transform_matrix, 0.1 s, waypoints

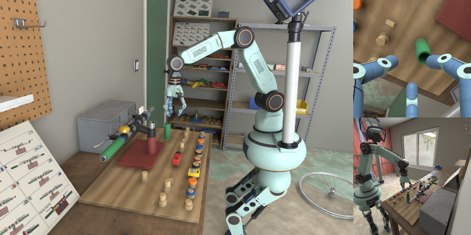R 468 195 1044, 0 0 -100, 100 0 0, 46, tips 0 -30 147, 27 15 146, -27 15 147. Base. Camera 260 1272 1410, 16 -93 -34, -98 -19 5
matrix: -0.001 1.000 0.002 0.468 1.000 0.001 0.002 0.195 0.002 0.002 -1.000 1.044; gripper: 0.046; thumb: 0.000 -0.030 0.147; index: 0.027 0.015 0.146; middle: -0.027 0.015 0.147
base: 0.000 0.000 0.000

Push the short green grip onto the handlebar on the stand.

matrix: -0.003 1.000 0.003 0.490 1.000 0.003 -0.002 0.204 -0.002 0.003 -1.000 1.021; middle: -0.027 0.016 0.147
